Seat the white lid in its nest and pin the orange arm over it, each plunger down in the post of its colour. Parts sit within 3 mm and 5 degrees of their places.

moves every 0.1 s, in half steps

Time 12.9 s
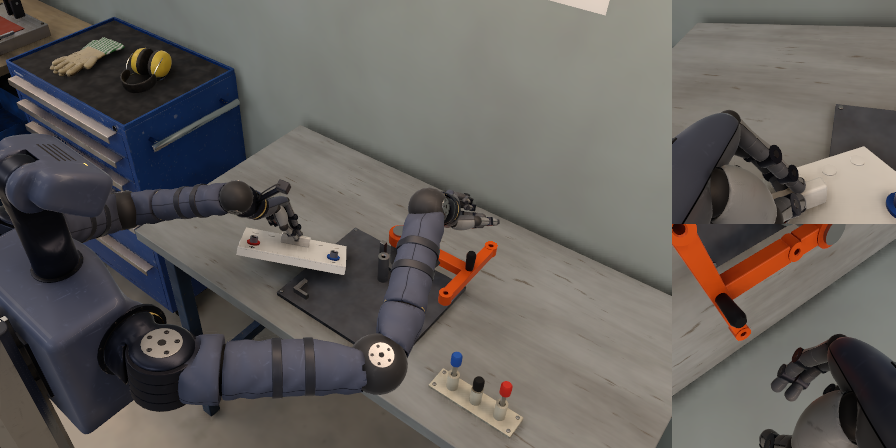C541 R574725509592534521462554575034t515523624i524571626m506571626r490540566l479539559e512714412 L474766547545588485482492402000t518467624i523456623m506448625r490457556l478458551e372748551

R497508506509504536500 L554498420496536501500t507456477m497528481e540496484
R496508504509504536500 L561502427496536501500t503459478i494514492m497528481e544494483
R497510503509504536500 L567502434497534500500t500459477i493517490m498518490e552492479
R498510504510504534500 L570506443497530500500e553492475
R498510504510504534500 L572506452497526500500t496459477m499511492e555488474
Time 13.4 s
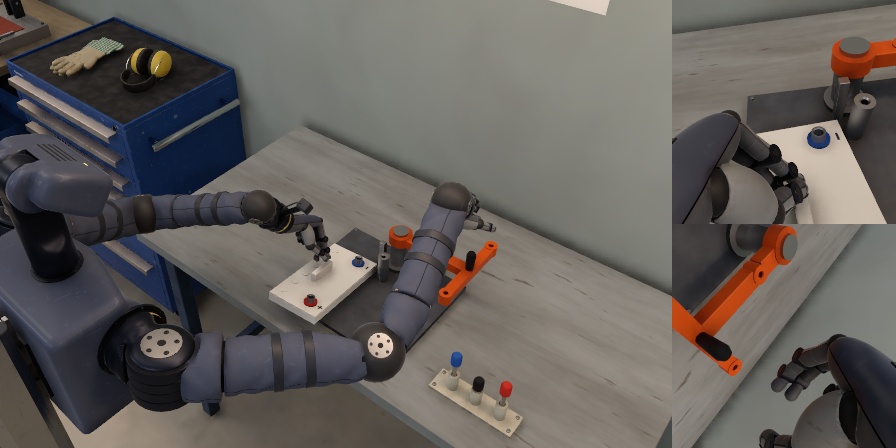C541 R573729511577560522451533580034t515523624i524571626m506571626r490540566l479539559e512713417 L491767528537588470453490412000t522458622i524451625m504469614r490457556l478458551e385746545

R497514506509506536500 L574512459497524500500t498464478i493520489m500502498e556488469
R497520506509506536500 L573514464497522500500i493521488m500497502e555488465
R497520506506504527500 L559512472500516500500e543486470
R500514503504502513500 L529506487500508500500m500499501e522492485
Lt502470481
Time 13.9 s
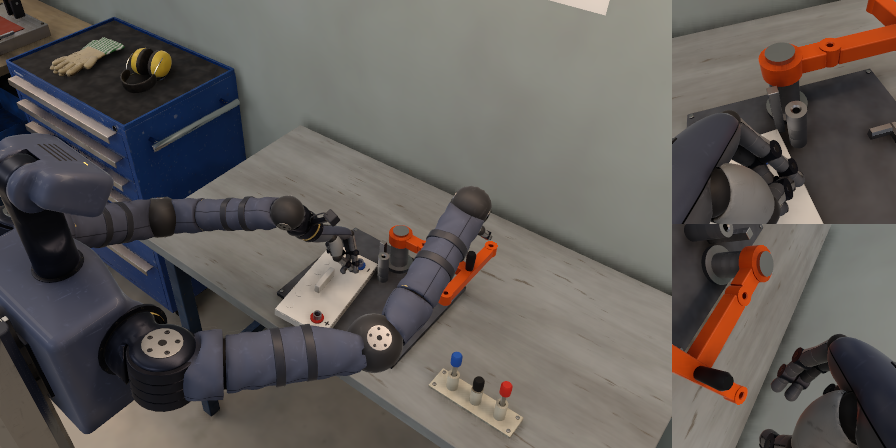C541 R572734512562575524448517584034t515523624i524571626m506571626r490540566l479539559e511713422 L505770521531588464441488420000t516450619i524449626m504467615r490457556l478458551e397743538

R497498500500500500500 L497500503t504474483m500501499
Lt504478487i494520490m500499501r500499499l500500498
Lt502486491i496515493m500495502r500499498l500499498
Lt501493495i497511495m500492504r500499498
R492502500t500498500i500502500m500502500 L497492500t501497497i501510497m501490505
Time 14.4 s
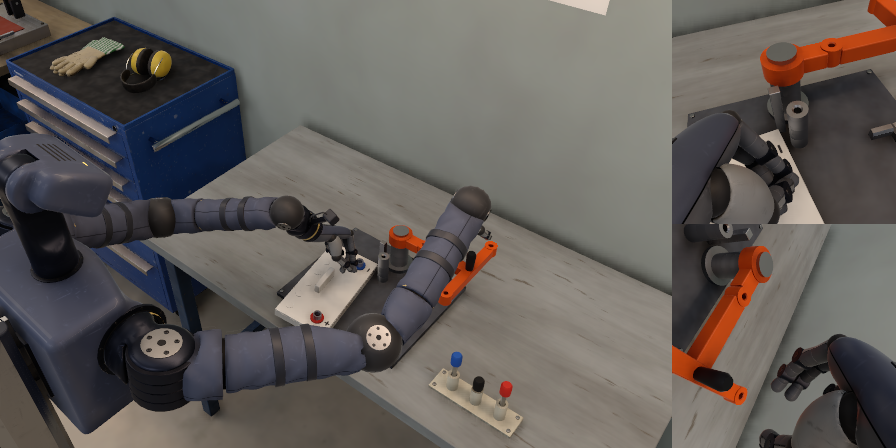C541 R572734512562575524448517584034t515523624i524571626m506571626r490540566l479539559e511714422 L504770521531588464441488420000t515451619i522447626m505465615r490456554l478457549e397743538

R467508503501496504500 L489470500t500506500i504504499m501482508r500501502l500501501
R442516505501490507500 L477446502500496500500t498524504i503484502m499471509r500503509l502504505
R416522507501486510500 L459430511501492499500t497532504i501477502m498464508r500503508l502504510
R402526509501484513500 L443428523503490500500i502476501m499472505l501502508
R395528511501484516500 L429446544503486500500t500514501i500484499m501486501r500500502
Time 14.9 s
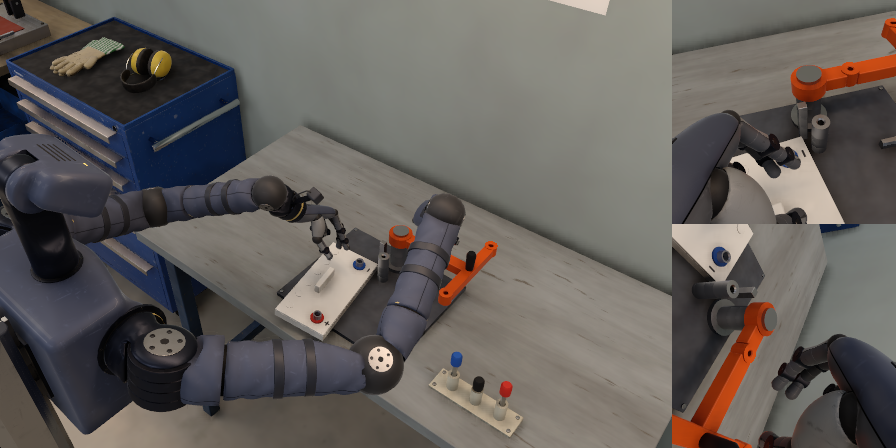C541 R552739514553579531438511578037t515521624i524573626m506573626r490540566l479539559e511719416 L495755524534588467446490416039t513481622i526428629m504427625r490460562l479461558e394740543

R393528512501482516500 L420466558503484500500t501504501r500500502e439492546
R396528512501482513500 L416478568504482499500i499497498r500500502l500500501e428496546
R396528512502482514500 L414480569504482499500i499500499r500500502e425500540
R395530511501484516500 L416484568503482500500m501500500r500500502e425500534
R396530509501484516500 L416486568503482500500t501499500i500500499e425496531
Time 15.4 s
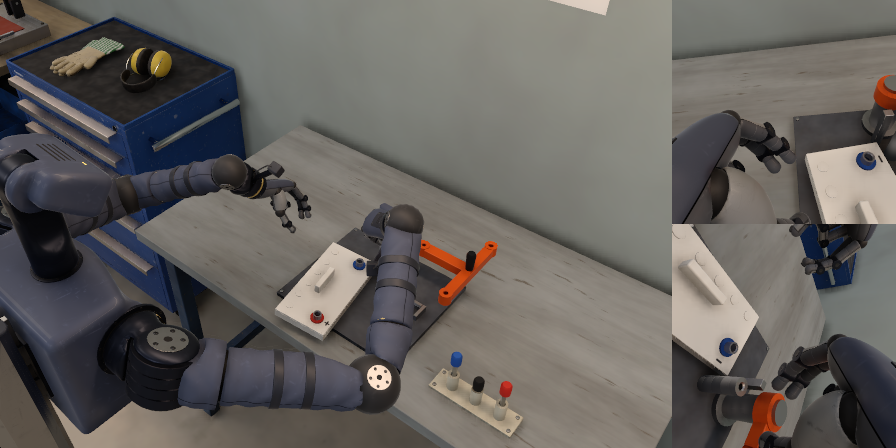C541 R523747517537585538426502567037t515521624i524573626m506573626r490540566l479539559e510726411 L473749542540588476461494408044t514483623i524424626m506424625r490460565l479461560e375739554

R396528512502482514500e494522497 L416488568506480500500
R399530512501482513500e494520500 L416492568506480500500t501499501i499501499
R403538511501484513500 L416494568506480500500
R409544511501486513500 L417494566504480502500t500499501
R419552510501488510500 L421496562503482500500
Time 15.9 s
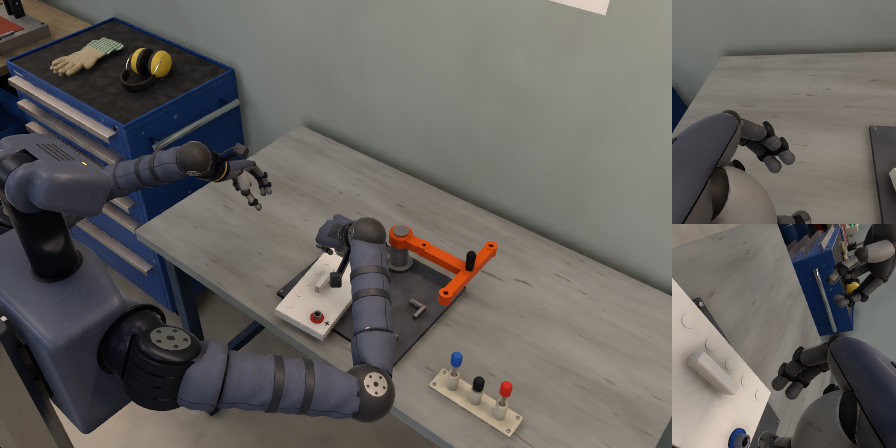C541 R497757520522587544417492556037t515521624i524573626m506573626r490540566l479539559e508733412 L451747561544589488478498402043t515482624i523425625m506424625r490460566l479461560e354738560

R433552508501490507500 L432496556503484500500
R455544504500494506500 L450498541503488500500
R473530500501496504500 L469498526503492500500
R489514500
L499500501
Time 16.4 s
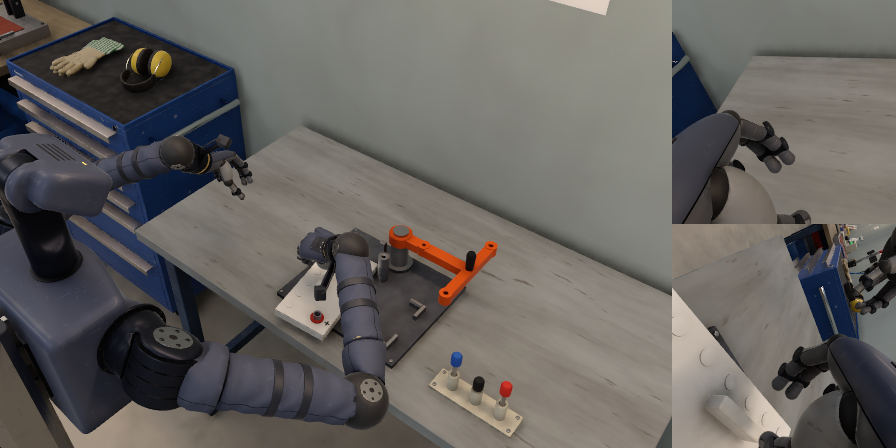C541 R488766521517588545415489552037t515521624i524573626m506573626r490540566l479539559e506739412 L441746569545589493486500401042t515482624i523425625m506424625r490460566l479461560e343737560

L500500500
hold
hold
R500516500
R500532500
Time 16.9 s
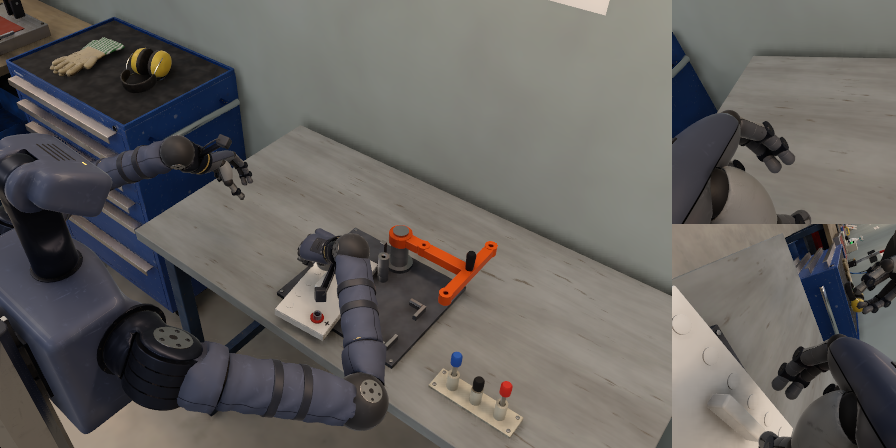C541 R488768521516588545415489552037t515521624i524573626m506573626r490540566l479539559e506740412 L441746569545589494486500401042t515482624i523425625m506424625r490460566l479461560e343737560

R499540499
R499540499
R501534499
R501526499
R500514500
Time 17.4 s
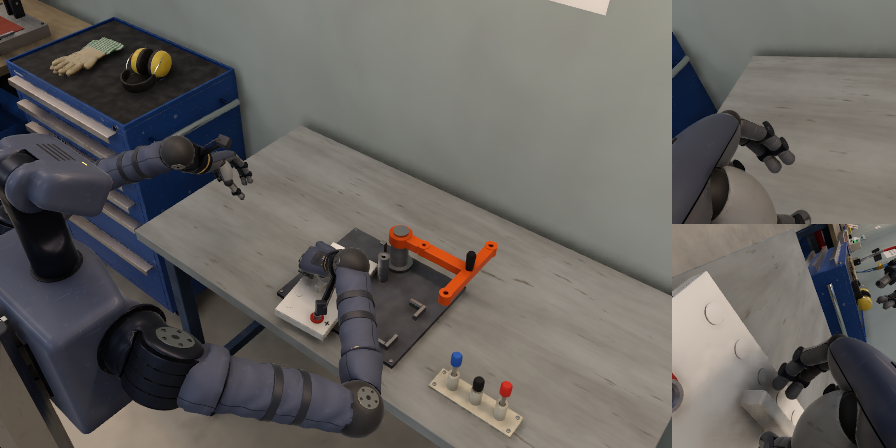C541 R488776521516588545415489552037t515521624i524573626m506573626r490540566l479539559e504743411 L441746569545589494486500401042t515482624i523425625m506424625r490460566l479461560e343737560

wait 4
Ri500501500
R500502500
hold
hold
Rt500505500i500495500m500494500
hold
Ri500495500m500494500
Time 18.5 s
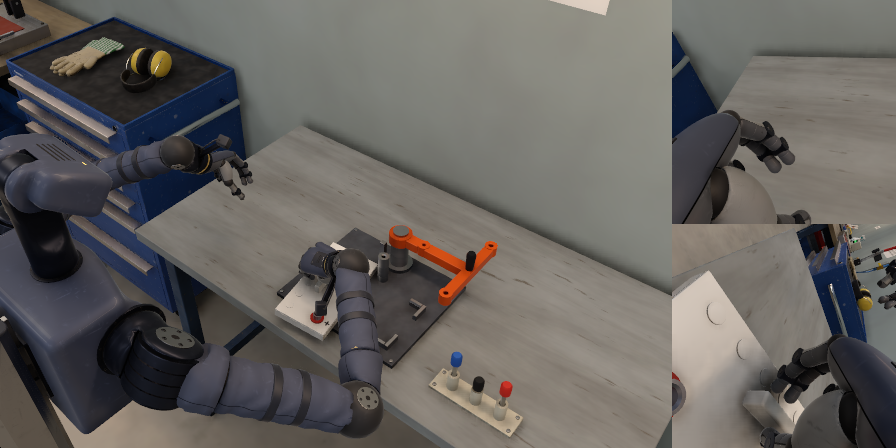C541 R488777521516588545415489552029t515525624i524569625m506568626r490540566l479539559e504744411 L441746569545589494486500401042t515482624i523425625m506424625r490460566l479461560e343737560

Rt500504500i500495500m500494500
Ri500495500m500494500
Rt500504500i500494500m500494500
Rt500499500i500494500m500494500
Ri500494500m500494500
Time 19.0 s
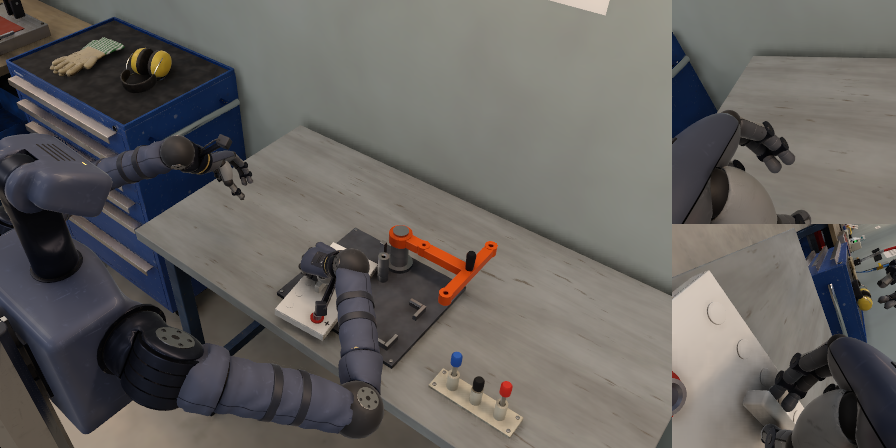C541 R488777521516588545415489552019t515527624i523563626m506560626r490540566l479539559e504744411 L441746569545589494486500401042t515482624i523425625m506424625r490460566l479461560e343737560

Ri500494500m500494500
Ri500494500m500494499
Ri500494499m500494499
Ri500493499
Rt501509498i500496498m500496498
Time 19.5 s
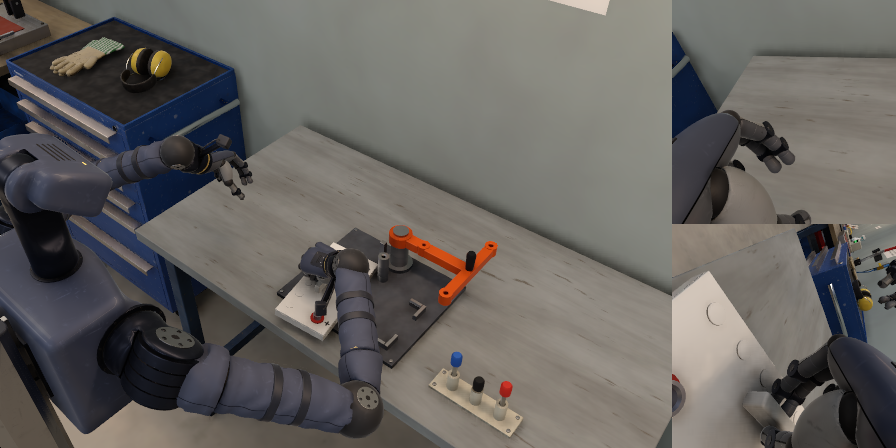C541 R488777521516588545415489552012t515526624i524553625m506552626r490540566l479539559e504744411 L441746569545589494486500401042t515482624i523425625m506424625r490460566l479461560e343737560

Rt503526492i498490496m499489494r500500498l500500498
Rt505540482i496484491m498482488r500500497l501500497
Rt504535486i496485493m498484490
Rt503530488i497487494m499485491r500500497l501501497
Rt504532487i498486493m498484490r500500497
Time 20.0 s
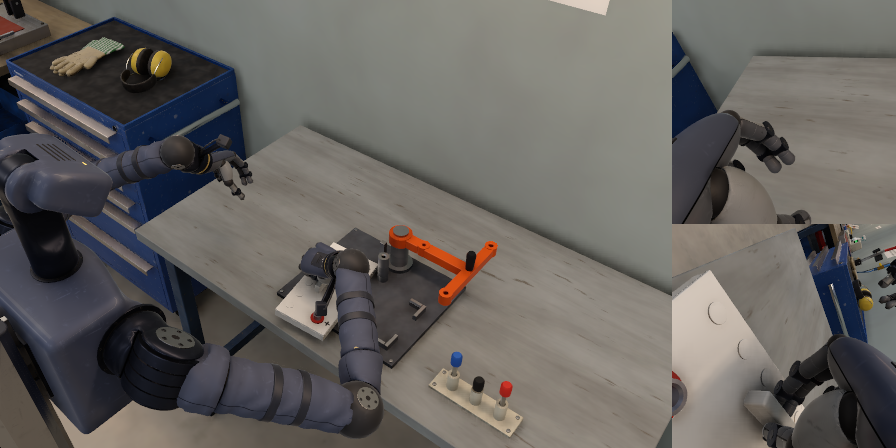C541 R488777521516588545415489552008t515529624i522552624m506552625r490540562l479540555e504744411 L441746569545589494486500401042t515482624i523425625m506424625r490460566l479461560e343737560

Rt505536484i498484492m498483489l500500498
Rt505535484r500500497l500500498
Rt503530488i496488494m499486491l500500498
Rt502535484i492489494m499485490r500501497l500501498
R499492499499498499500t503539481i493486492m498483489l500501498
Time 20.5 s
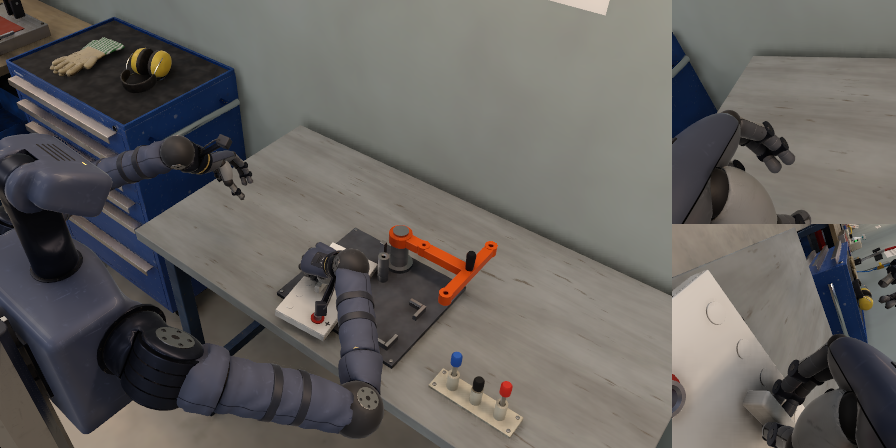C541 R488777521517588545415489552008t515530624i521553624m506552625r491541558l479540552e504744411 L441746569545589494486500401042t515482624i523425625m506424625r490460566l479461560e343737560

R497472497496500496500t503531487i498486493m498485491
R490456490495500491500t504533486i499484492m499483490r499501499l500501499e514468500
R482454475495500488500t502536483i496481491m498482489
R478462468495500488500t503541479i492482491m497480487r499501499
R481476471496500493500r500501499
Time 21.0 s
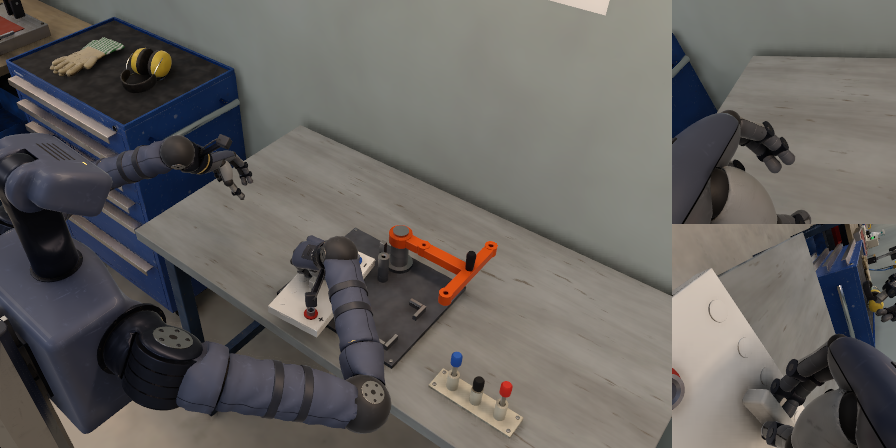C541 R485768516524588541415499552008t516530624i524552624m506552625r490542556l478542551e507738410 L441746569545589493486500401042t515482624i523425625m506424625r490460566l479461560e343737560

R488488481497500497500i494481490r500502499
hold
R499496499 L500500500
hold
hold
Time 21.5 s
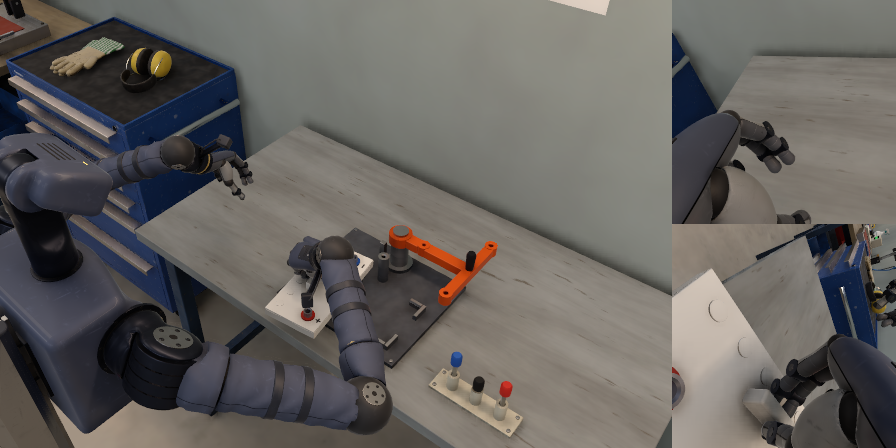C541 R484767514524588540415499552007t516530624i524552624m506552625r490543556l478542551e507737408 L441747569545589493486500401042t515482624i523425625m506424625r490460566l479461560e343737560

hold
R495498491499510499500
R489500485499520499500
R487500480499528499500
R488500478500534500500
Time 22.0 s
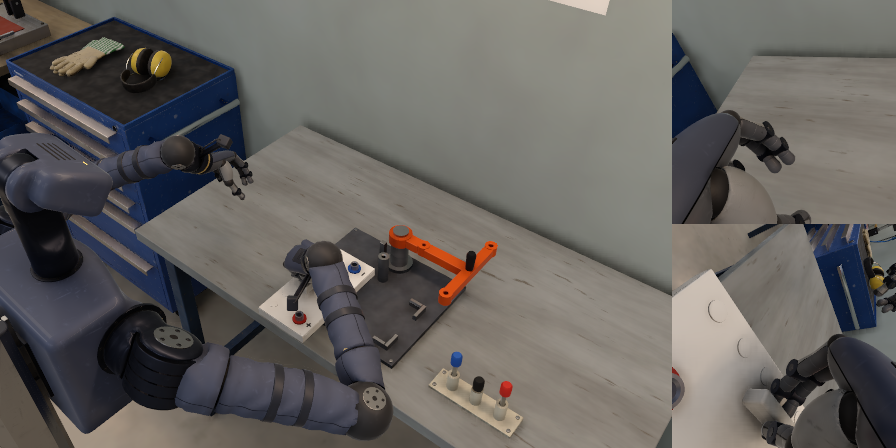C541 R482767512529589536422500563007t516530624i524552624m506552625r490543556l478542551e507737406 L441746569545589493486500401042t515482624i523425625m506424625r490460566l479461560e343737560

R493498484500536500500
R502498493500536500500
R506498497499536499500t503540480
R509498497499536499500
R510496499501536499500
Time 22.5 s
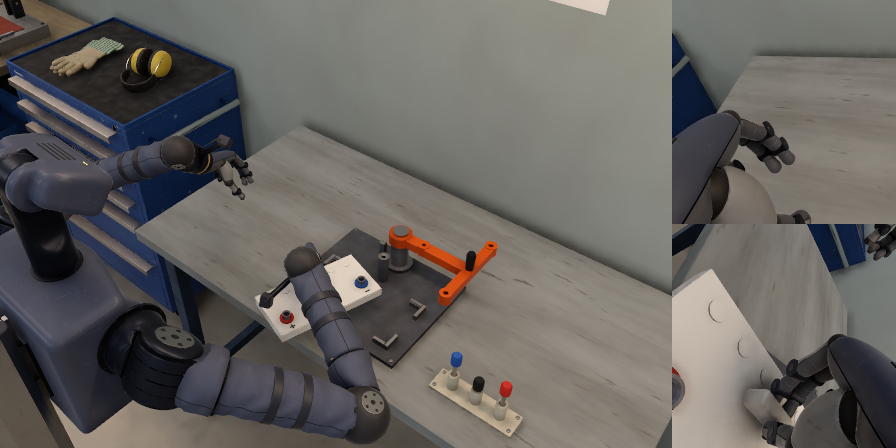C541 R484767509541589523450501587007t516530624i524552624m506552625r490543556l478542551e506739405 L441747569545589493486500401042t515482624i523425625m506424625r490460566l479461560e343737560

R510496499501536499500
R510498499499536499500
R513500499497536500500
R514500500500534500500
R515498502499536499500
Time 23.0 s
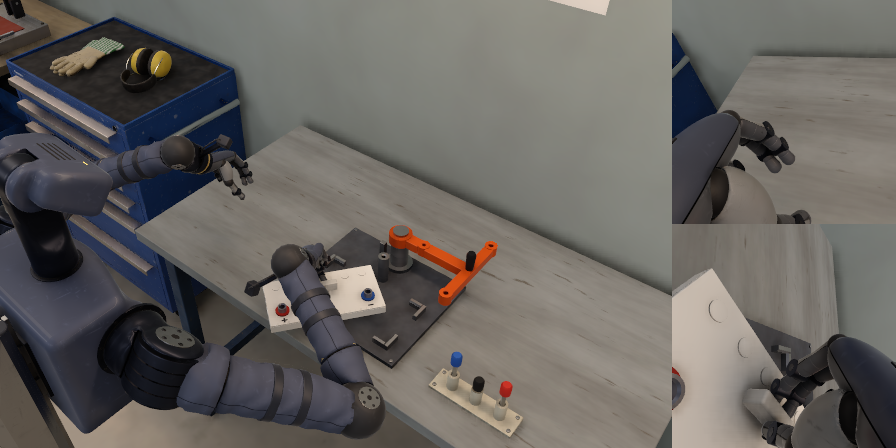C541 R487768508545589510477500597007t516530624i524552624m506552625r490543556l478542551e504743410 L441747569545589493486500401042t515482624i523425625m506424625r490460566l479461560e343737560

R518498502499536499500
R520498504499536499500
R520500504500536500500t502541480m498481488
R523500504499536499500
R527500508497534500500e496500534
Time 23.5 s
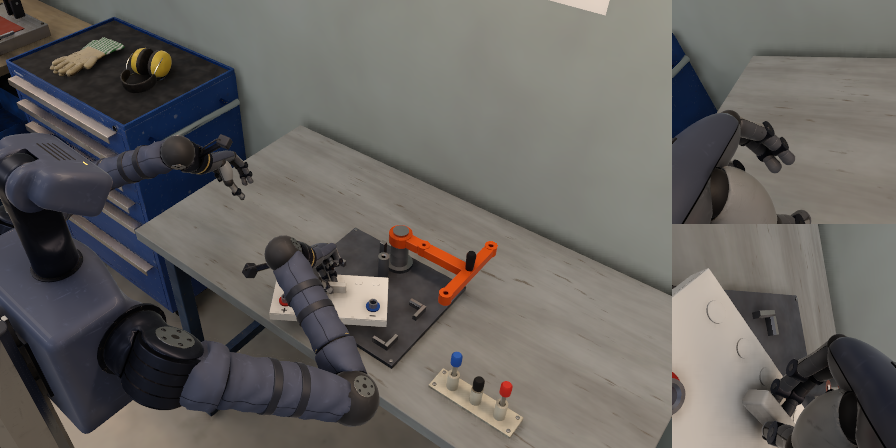C541 R494768509546588492514501599007t515530624i524552624m507552625r490543556l478542551e502745418 L441746569545589494486500401042t515482624i523425625m506424625r490460566l479461560e343737560

R531502512496534501500e496496539
R535504517494536503500
R540506520491536503500
R543506523490534504500
R543506523493534504500
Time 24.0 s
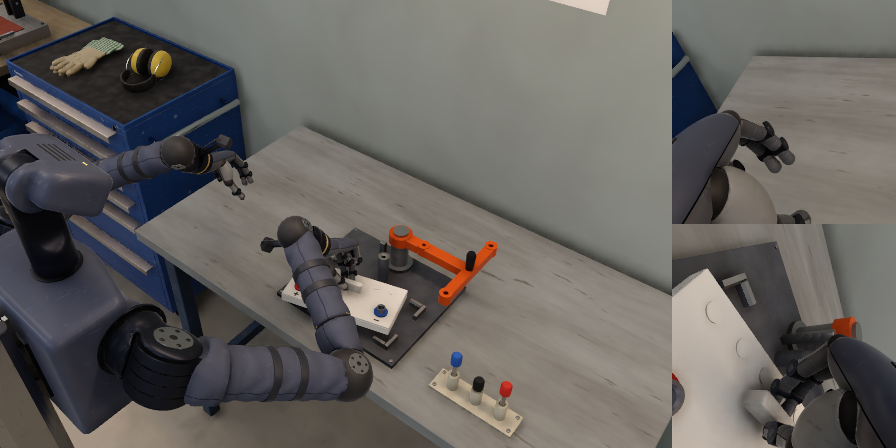C541 R504770513537589473545509589007t515530624i524552624m507552625r490543556l478542551e500745429 L441746569545589494486500401042t515482624i523425625m506424625r490460566l479461560e343737560

R542506524493532504500
R539506521491530503500
R529502517493524501500
R518502511496516501500
R508500503
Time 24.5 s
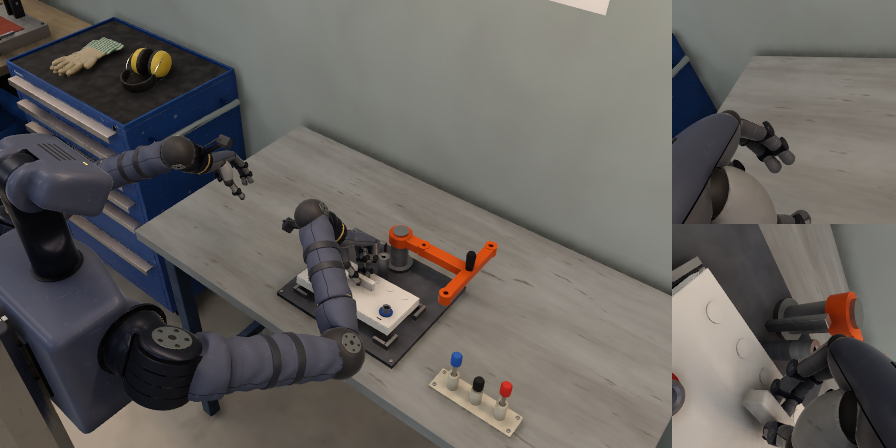C541 R512772517528588460563515577007t515530624i524552624m507552625r490543556l478542551e497743440 L441747569545589494486500401042t515482624i523425625m506424625r490460566l479461560e343737560

R501498499500502500500
hold
hold
hold
R500500500500502497500
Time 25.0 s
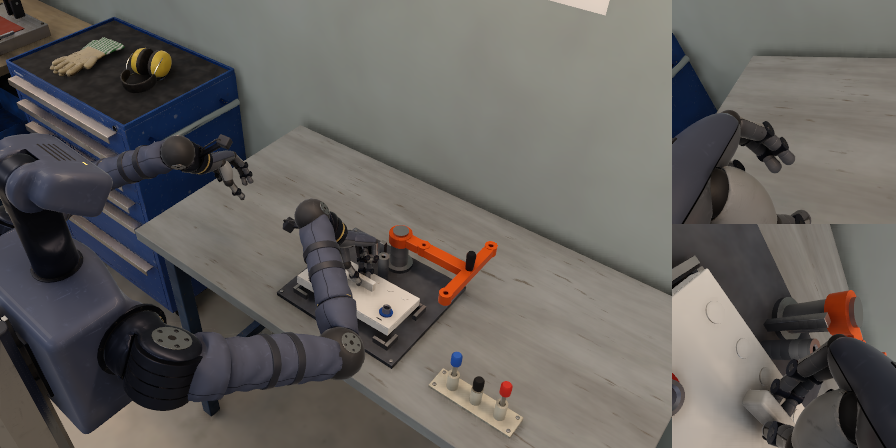C541 R512772517528588461563514576007t515530624i524552624m507552625r490543556l478542551e497743440 L441747569545589493486500401042t515482624i523425625m506424625r490460566l479461560e343737560

R500504500500504497500
R497506500500504497500
R497508500500504497500
R497510500
R500510500
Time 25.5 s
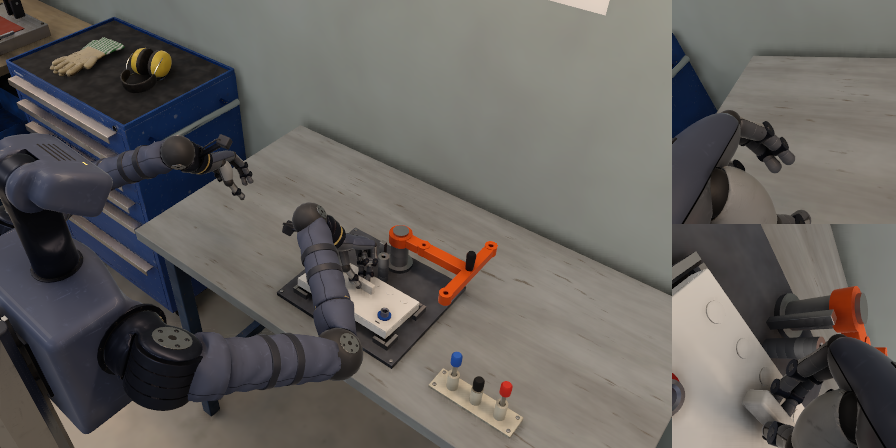C541 R512774517529587460566513574007t515530624i524552624m507552625r490543556l478542551e496744440 L441747569545589493486500401042t515482624i523425625m506424625r490460566l479461560e343737560

R500508500
R501506501
R501506504
R504504507501500499500
R507502507
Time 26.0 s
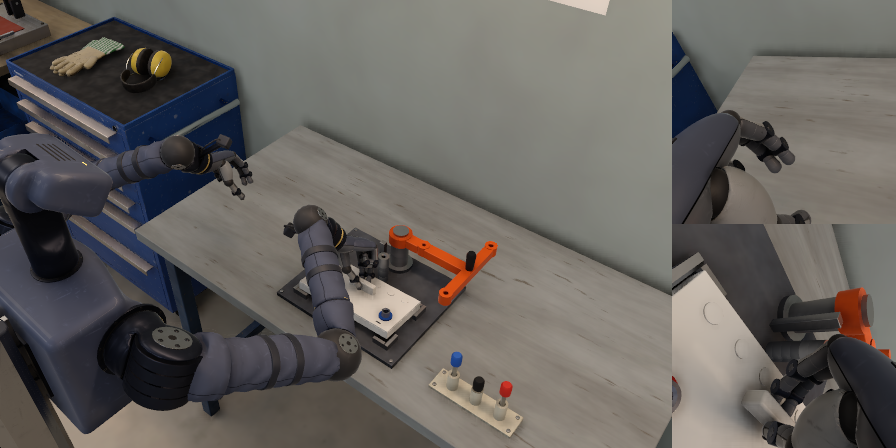C541 R512776518529587460566512574007t515530624i524552624m507552625r490543556l478542551e496745440 L441746569545589494486500401042t515482624i523425625m506424625r490460566l479461560e343737560

R504502504504500496500
R500504497507500493500
R497508494510500493500
R497510494510500493500
R497510494507500493500
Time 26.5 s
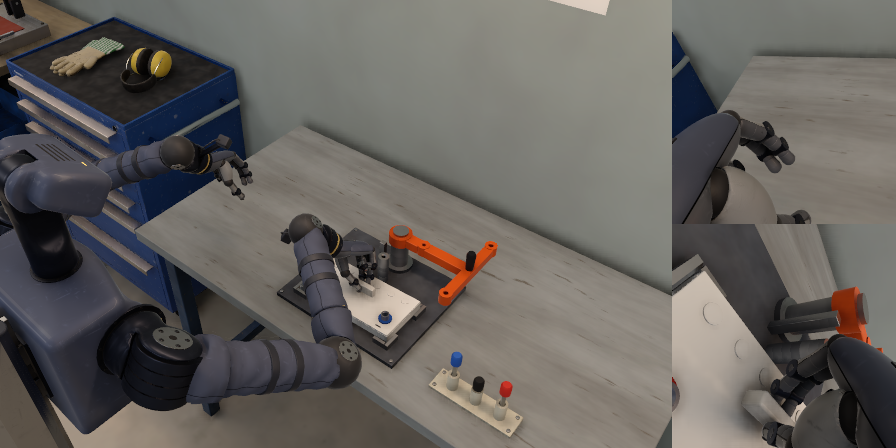C541 R512778518534588467566502575007t515529624i524552624m507552625r490543556l478542551e496747438 L441746569545589494486500401042t515482624i523425625m506424625r490460566l479461560e343737560

R499510496504500496500t503541479m497482489
R500512497
R501504499
R499502499500500500500
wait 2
R501502499500500500500t501524491i496489495m498489494
Rt500502500i500499500m500499500
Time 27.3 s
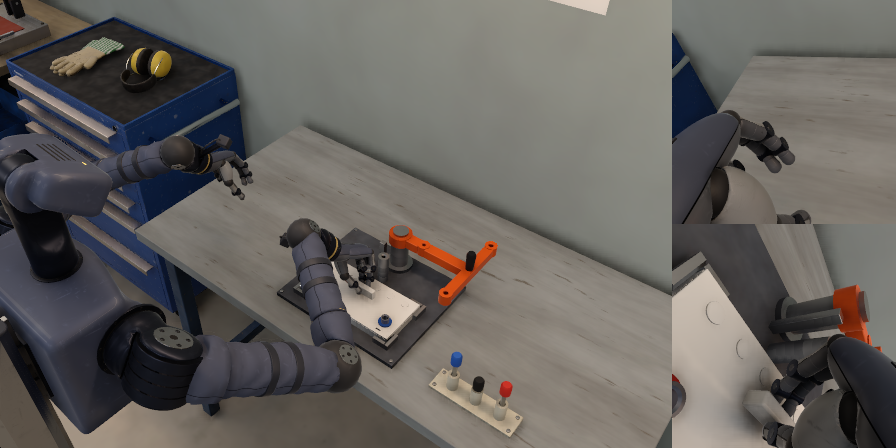C541 R512779517536588468566500575008t515529624i523552624m506552625r490543556l478542551e496748436 L441746569545589494486500401042t515482624i523425625m506424625r490460566l479461560e343737560

R500500497t500499500i501501500m501501500
R500494497t500498500i501502500m501502500
R501472499500498500500t500497499i500503499m500503499e510484502
R500446500t500495500i501509500m500510500r500499502l500499501e515472505 Le500494500
R499422499500496500500t500488500i500519501m500519500r500498504l500499504
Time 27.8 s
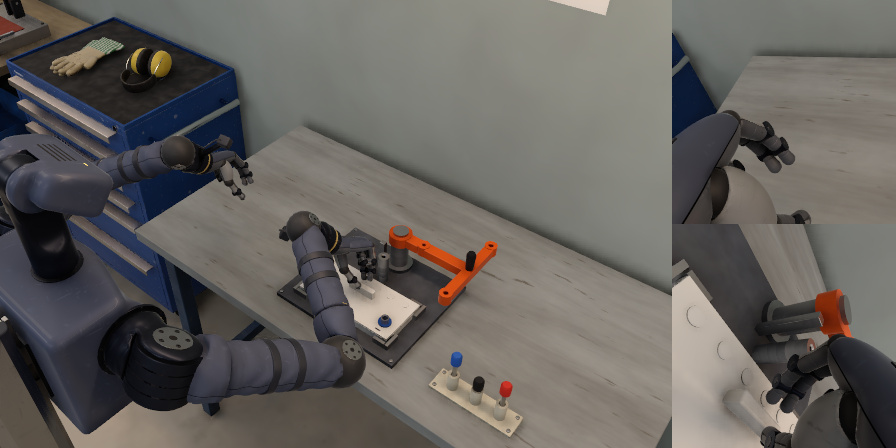C541 R512772517536588468566500576022t515524624i525560624m507561625r490543557l478541552e497745437 L441746569545589494486500401042t515482624i523425625m506424625r490460566l479461560e343737560

R500412500500494500500t500491500i500518501m500518500r500496505l500499503
R507406499500488500500t500496500i499512500m499511500r500499506l501499505
R517408498500484500500i499504500l500500503
R534422496499476499500r500501503l500500503
R548440493499466499500r500500502
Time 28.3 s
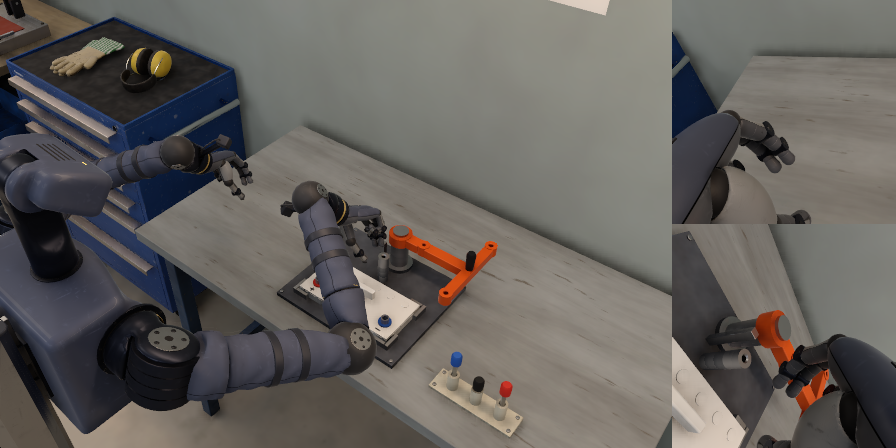C541 R517749517541587474553500585043t515517624i524575625m506575625r490541564l478540557e502735437 L441746569545589493486500401042t515482624i523425625m506424625r490460566l479461560e343737560

R558458492500462500500r500500502
R560470494500462500500t500501500l501500501
R560474494501462499500r500499501
R560474494501462499500
R560478491501462499500l500499501
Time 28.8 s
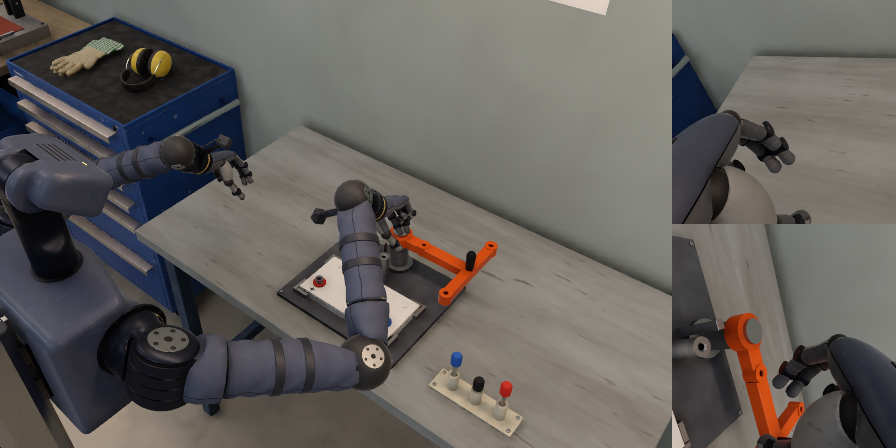C541 R533741516548587490520500598042t515518624i524575625m506575625r490540566l479540559e507730425 L441746569545589493486500401042t515482624i523425625m506424625r490460566l479461560e343737560

R561482492501462499500
R564490492500462497500
R565496491499462499500
R565504491500462500500
R567508492501462499500
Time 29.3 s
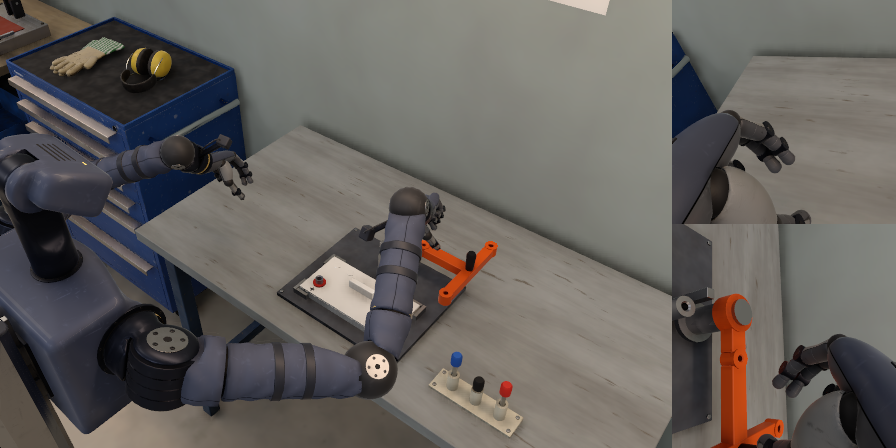C541 R548739514550587505488501599042t515518624i524575625m506575625r490540566l478539559e509727419 L441746569545589494486500401042t515482624i523425625m506424625r490460566l479461560e343737560

R567512492501462499500
R567514492501462499500
R567514492500462497500
R562512494500464497500
R550510495500472497500
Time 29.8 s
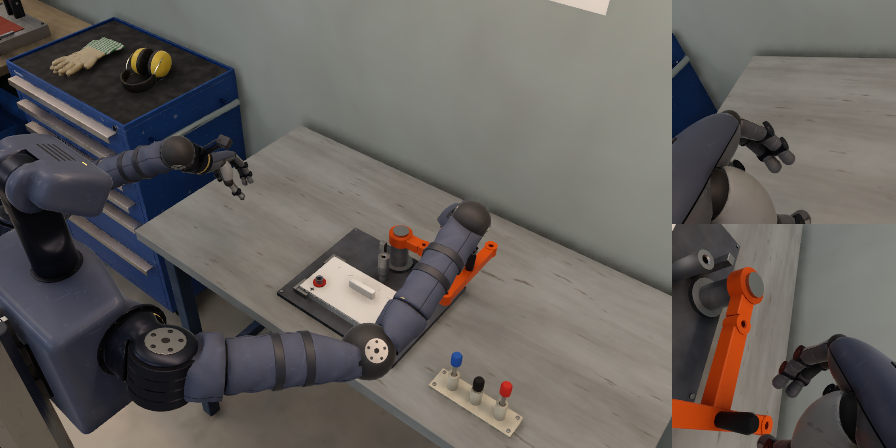C541 R567743513545586524453500588042t515518624i524575625m506575625r490540566l478539559e509723425 L441746569545589494486500401042t515482624i523425625m506424625r490460566l479461560e343737560

R533508497501482499500
hold
R504500499499496499500
hold
hold
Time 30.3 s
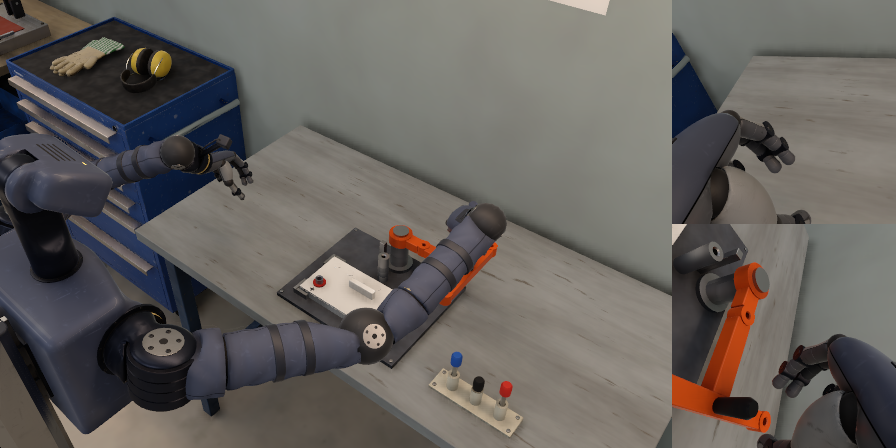C541 R570744513544586527447500585042t515518624i524575625m506575625r490540566l478539559e508719430 L441746569545589494486500401042t515482624i523425625m506424625r490460566l479461560e343737560

R500518500t500503500i500496500m500496500
R500534500t500504500i500495500m500495500
R499542499
R499538499t500503500
R500534500t500503500i500498500m500498500
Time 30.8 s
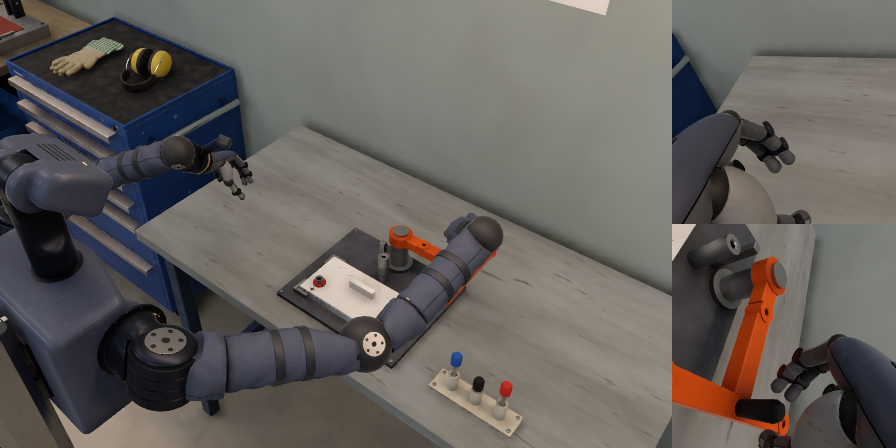C541 R570752513544586527448500585033t515522624i524570625m506570625r490540566l478539559e508723429 L441746569545589494486500401042t515482624i523425625m506424625r490460566l479461560e343737560

R500526500t500501500i500499500m500499500
R500514500t500503500i499498500m500498500
Rt500500501i500501500m500501500
Rm500501500
hold
Rt500505500i500496500m500496500
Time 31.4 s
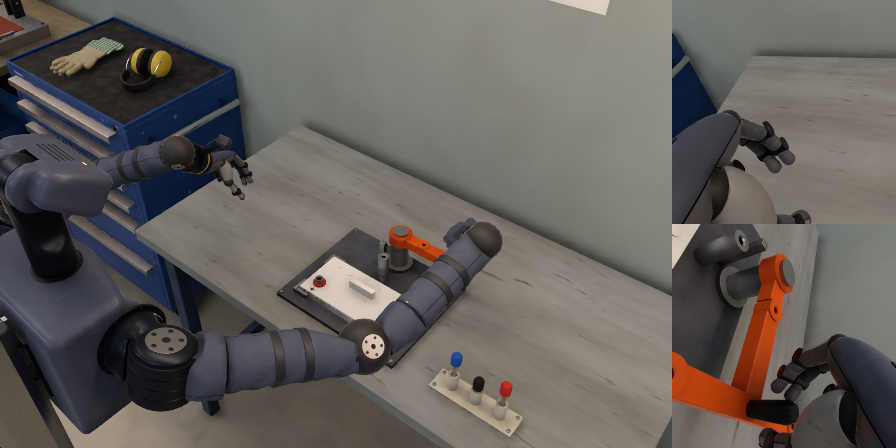C541 R570755513544586527448500585031t515524625i524570625m506570625r490540566l478539559e508725429 L441746569545589494486500401042t515482624i523425625m506424625r490460566l479461560e343737560

Rt500507500i500495500m500495500
Ri500495500m500495500
Rt500505500i500495500m500495500
Rt500505500i500495500m500495500
Rt499501499i500495500m500495500
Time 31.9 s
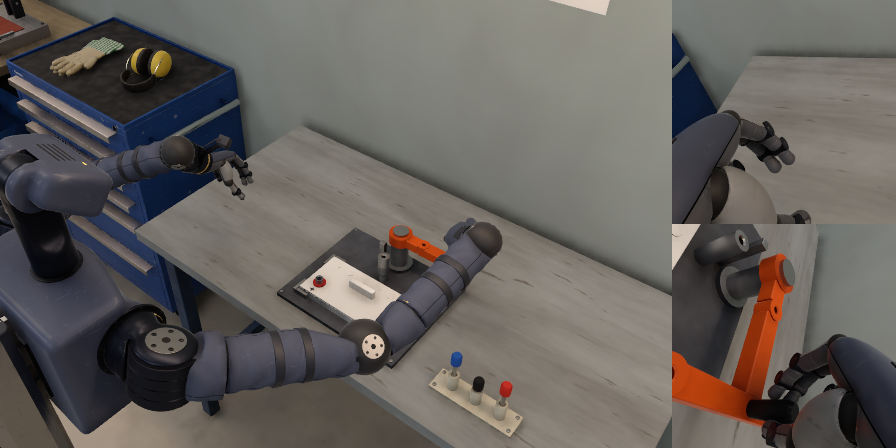C541 R570755513544586527448500585016t515531625i524562626m506562626r490540566l478539559e508725429 L441746569545589494486500401042t515482624i523425625m506424625r490460566l479461560e343737560

Ri500499500m500498500
Rt500509498i499497499m500498499
Rt501516496i499494498m500495498r500500497l501500497
Rt502521494i498492497m500493496
Rt502519494r500500497
Ri498490497m499492496r500500497l501500498
R496500498500502500500l501501498
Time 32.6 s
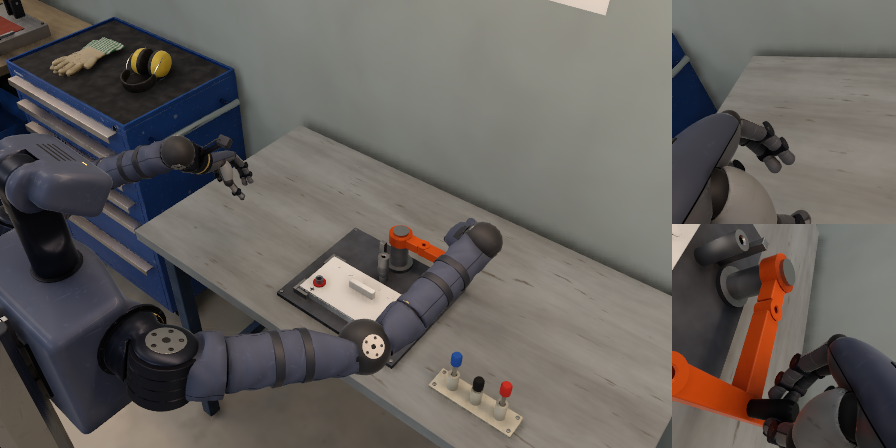C541 R570755513544586527448500585014t515533625i523562625m507561625r490540562l479539556e508725429 L441746569545589494486500401042t515482624i523425625m506424625r490460566l479461560e343737560

R486498488500510500500r500500497l500500498
R473498476501518501500i499491497r500500497l500500498e509526434
R456498465500526503500
R441498457500532503500r500501498l500501498
R432498459500534503500
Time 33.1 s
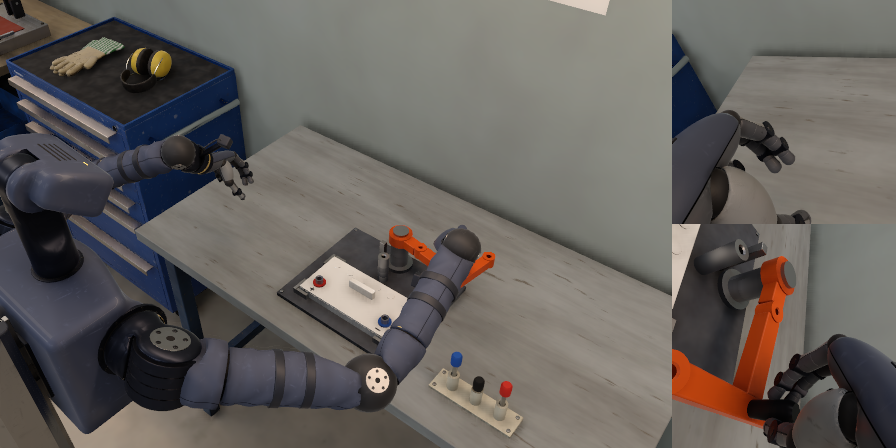C541 R563755506547586518465500594013t515533625i524561626m506561625r490540559l479540553e509731412 L442746569545589493486500401042t515482624i523425625m506424625r490460566l479461560e343736560

R429498465500534503500
R427498475500536503500r500501499l500501499
R424498480500536503500
R424498486501536504500
R422498493500536506500r499501499l500501499
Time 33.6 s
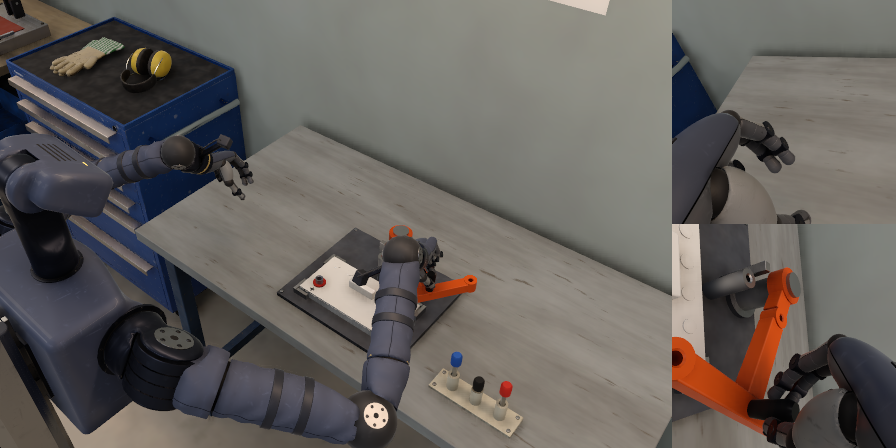C541 R544755498549587502497500600013t516533624i524561625m506561625r490541557l478541552e508734399 L441746569545589493486500401042t515482624i523425625m506424625r490460566l479461560e343736560

R421498500498536504500
R421498506500536503500
R422498513500536503500t500517494i498490497r500502499
R423498520500536503500
R424498527500534503500
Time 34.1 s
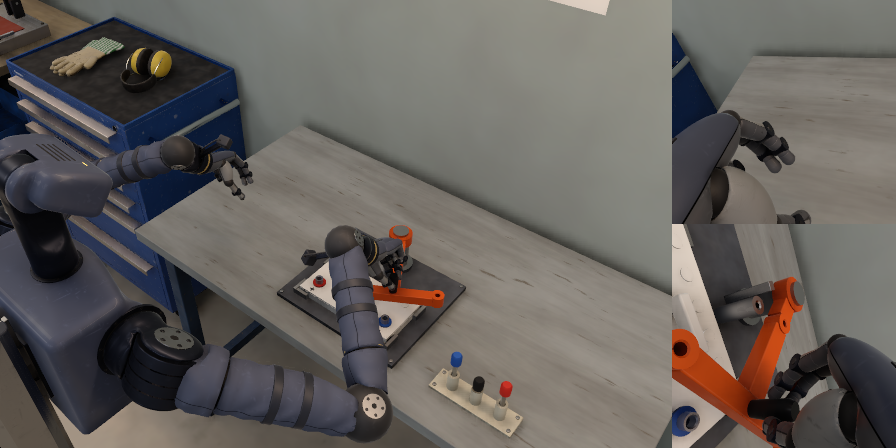C541 R524755498544589486531500595013t516533624i524562626m505561625r490543556l478542551e507738407 L441746569545589494486500401042t515482624i523425625m506424625r490460566l479461560e343736560

R425498534500534503500
R429498539500534503500
R438498542501534501500
R451498538501528501500
R462498533500520503500e484498562
